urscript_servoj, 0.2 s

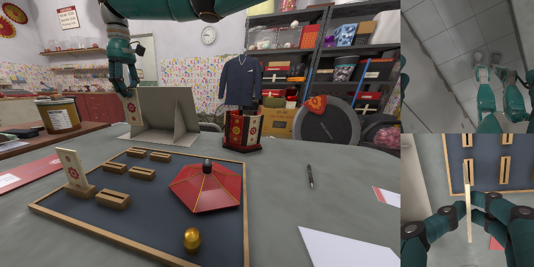R joints 109 44 -68 42 -91 98 85, 663 -233 249, 0 0 -100, -46 89 0, 0, tips 0 -7 145, 12 8 146, -12 8 147. L joints 109 80 -61 113 -69 103 -29, 426 237 332, 0 0 -100, 0 -100 0, 126, tips 0 75 145, 12 -74 147, -12 -74 147. Torso joints 434. Base. Head -46 20. Camera 168 -66 271, 66 -67 -34, -72 -70 0
servoj([1.8948, 0.7614, -1.1898, 0.7310, -1.5896, 1.7178, 1.4780]) # right
rq_move(255) # right
set_thumb([0.000, -0.007, 0.145]) # right
set_index([0.012, 0.008, 0.146]) # right
set_middle([-0.012, 0.008, 0.147]) # right
servoj([1.9057, 1.3944, -1.0688, 1.9639, -1.2028, 1.7893, -0.4985]) # left
rq_move(0) # left
set_thumb([0.000, 0.075, 0.145]) # left
set_index([0.012, -0.074, 0.147]) # left
set_middle([-0.012, -0.074, 0.147]) # left
set_torso([0.434])
set_base([0.000, 0.000, 0.0000])
set_head([-0.7990, 0.3471])

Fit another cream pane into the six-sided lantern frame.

servoj([1.9143, 0.8794, -1.1689, 0.8572, -1.5611, 1.7874, 1.5245]) # right
set_thumb([0.000, 0.008, 0.137]) # right
set_index([0.012, -0.003, 0.141]) # right
set_middle([-0.012, -0.004, 0.141]) # right
servoj([1.9073, 1.3922, -1.0688, 1.9645, -1.2027, 1.7902, -0.4955]) # left
